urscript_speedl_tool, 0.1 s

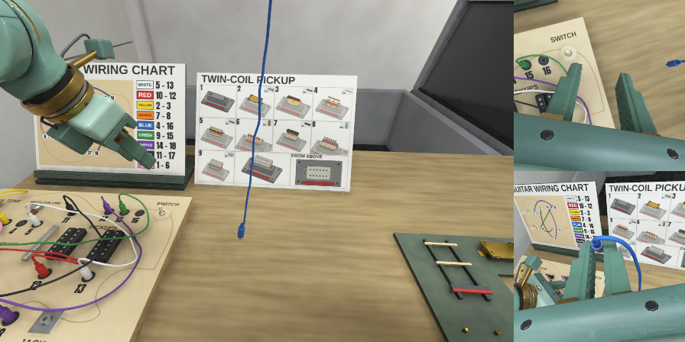R -16 -63 338, -36 48 80, 93 10 36, 10. L -192 206 347, 26 87 42, 85 0 -53, 35. Base. Head -12 34. Camera 420, 0 56 83, 100 0 0

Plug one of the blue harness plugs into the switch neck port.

speedl(in_tool([0.010, -0.019, -0.042, -0.05, 0.12, -0.19]), a=5) # right
rq_move(255) # right
speedl(in_tool([0.000, 0.000, 0.000, 0.00, 0.00, 0.00]), a=5) # left
rq_move(173) # left
set_base([0.000, 0.000, 0.00])
set_head([0.00, 0.00])
